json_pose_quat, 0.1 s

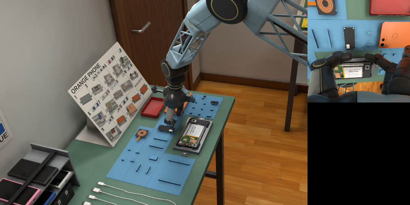R 773 -250 49, 10 -7 -99, -9 -99 6, 32, tips 0 -29 158, 30 124 157, 0 26 161, -30 125 157. Camera 310 883 1034, 36 -73 -59, -93 -36 -12
{"arm": {"position": [0.773, -0.250, 0.049], "rotation": [0.032, 0.997, -0.043, 0.050], "gripper": 0.032, "thumb": [0.000, -0.029, 0.158], "index": [0.030, 0.124, 0.157], "middle": [0.000, 0.026, 0.161], "ring": [-0.030, 0.125, 0.157]}}

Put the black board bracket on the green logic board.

{"arm": {"position": [0.799, -0.232, 0.040], "rotation": [0.031, 0.996, -0.051, 0.071], "index": [0.030, 0.124, 0.158]}}
